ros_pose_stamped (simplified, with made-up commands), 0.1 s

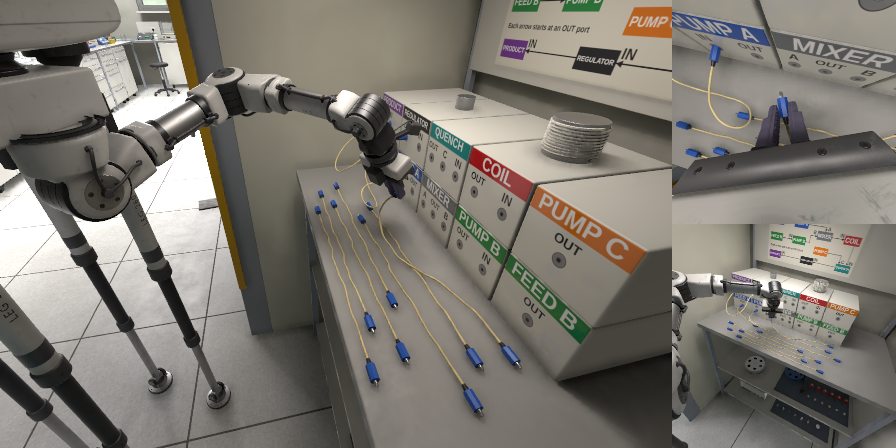R 754 318 99, 28 41 -87, 81 -58 -1, 14. Base. Camera 787 -355 454, -22 80 -56, 97 26 0
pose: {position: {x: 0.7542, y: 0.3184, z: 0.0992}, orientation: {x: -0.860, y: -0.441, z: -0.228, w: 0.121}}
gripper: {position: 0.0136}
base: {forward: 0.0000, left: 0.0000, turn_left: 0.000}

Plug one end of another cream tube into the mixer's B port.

pose: {position: {x: 0.7653, y: 0.2901, z: 0.0982}, orientation: {x: -0.909, y: -0.330, z: -0.238, w: 0.089}}
gripper: {position: 0.0003}
base: {forward: 0.0001, left: 0.0001, turn_left: 0.000}
